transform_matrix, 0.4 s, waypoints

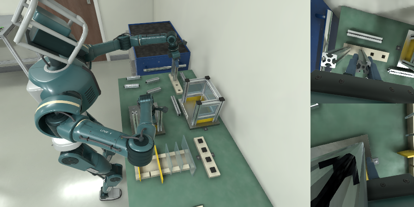R 408 -112 67, 15 0 -99, 0 -100 0, 23. L 666 310 162, 25 0 -97, -1 -100 0, 25. Base. Camera 302 -679 857, 14 67 -73, 98 -21 0
right matrix: 0.989 -0.005 0.146 0.408 -0.004 -1.000 -0.002 -0.112 0.146 0.002 -0.989 0.067; gripper: 0.023
left matrix: 0.969 -0.009 0.245 0.666 -0.010 -1.000 0.002 0.310 0.245 -0.005 -0.969 0.162; gripper: 0.025
base: 0.000 0.000 0.000

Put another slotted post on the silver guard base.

right matrix: 0.987 0.047 0.155 0.409 0.047 -0.999 0.004 -0.117 0.155 0.003 -0.988 0.109; gripper: 0.032
left matrix: 0.969 -0.010 0.246 0.656 -0.009 -1.000 -0.002 0.298 0.246 0.000 -0.969 0.197; gripper: 0.000
